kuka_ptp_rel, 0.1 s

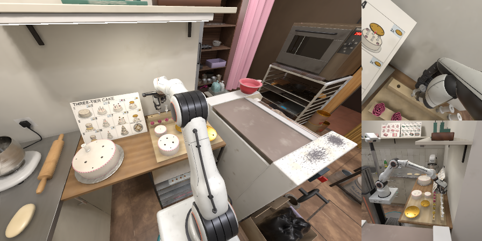R joints 0 34 75 -10 39 -11, 828 16 1026, 0 0 -100, 100 0 0, 5, tips 21 51 176, 34 78 179, 8 75 178, -14 57 90, -30 56 81. Torso joints 525. Base. Camera 21 127 1599, 70 -26 -66, -35 -94 0

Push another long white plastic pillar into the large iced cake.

PTP_REL {A1 -0.04, A2 -0.11, A3 -0.23, A4 -0.15, A5 0.40, A6 -0.05}
GRIP(0.0)
SET_thumb({thumb_x -0.7, thumb_y -2.2, thumb_z 1.1})
SET_ring({ring_x 0.1, ring_y -0.2, ring_z -1.2})
